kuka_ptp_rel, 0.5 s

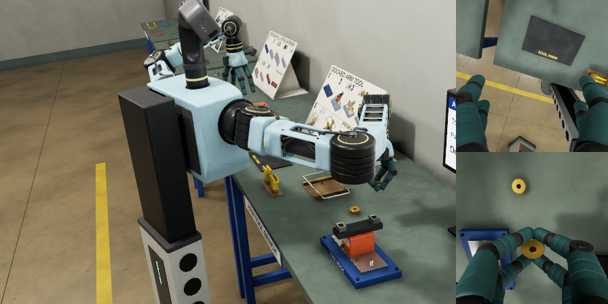R joints 76 83 -76 123 -91 91 -122, 382 -334 129, -1 0 -100, 95 -31 -1, 0, tips 19 -4 129, 19 9 129, -19 8 129, -19 -7 130. L joints 102 77 -76 117 -75 112 -47, 381 327 280, 0 0 -100, 0 -100 0, 112, tips 19 66 131, 19 -66 131, -19 -66 131, -19 66 131. Torso joints 729. Base. Camera -547 -1203 807, 44 80 -40, 84 -53 -12

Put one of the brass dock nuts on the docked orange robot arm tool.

R: PTP_REL {A1 0.08, A2 1.31, A3 0.15, A4 1.49, A5 0.24, A6 -0.20, A7 0.23}
L: PTP_REL {A1 0.35, A2 0.81, A3 0.36, A4 1.21, A5 0.55, A6 0.18, A7 0.51}
SET_base({forward -55.9, left -8.4, turn_left -0.18})
